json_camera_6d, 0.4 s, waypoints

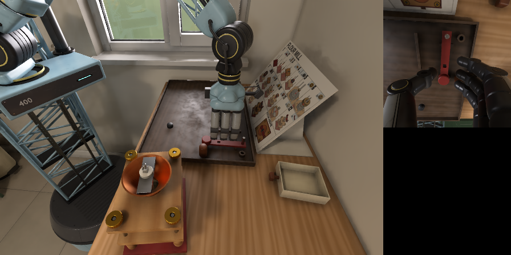R 107 5 623, 2 77 64, -11 63 -76, 39, tips 0 -33 176, 30 29 178, 0 29 178, -30 29 178. Camera 1364, -3 -75 -66
{"arm": {"position": [0.107, 0.005, 0.623], "rotation": [0.993, 0.055, -0.103, -0.115, 0.634, -0.765], "gripper": 0.039, "thumb": [0.000, -0.033, 0.176], "index": [0.030, 0.029, 0.178], "middle": [0.000, 0.029, 0.178], "ring": [-0.030, 0.029, 0.178]}}

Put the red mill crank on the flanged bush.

{"arm": {"position": [0.107, 0.021, 0.639], "rotation": [0.993, 0.052, -0.106, -0.114, 0.634, -0.765], "gripper": 0.037, "thumb": [0.000, -0.031, 0.175], "index": [0.030, 0.029, 0.179], "middle": [0.000, 0.029, 0.178], "ring": [-0.030, 0.030, 0.178]}}
